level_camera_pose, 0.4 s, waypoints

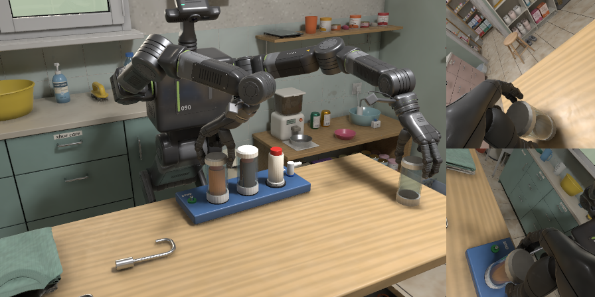R -31 434 954, 0 100 0, -90 0 43, 55, tips 15 11 124, 24 81 125, 6 82 125, -10 40 66, -21 39 59. L 476 470 967, 0 100 0, -41 0 91, 79, tips 15 0 124, 24 -94 126, 6 -93 126, -10 -40 61, -21 -40 55. Camera 576, -1 39 92, 100 3 0
R492608489500600500410500543055t500500500i500500500m500500500r500500500l500500500 L619618492500600500459500591079t500500500i500500500m500500500r500500500l500500500

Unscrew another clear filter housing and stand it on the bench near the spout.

R492608488500600500408500539050t500505500i500498500m500499500 L619616492500600500459500591081t500501500i500499500m500499500r500500503l500501504
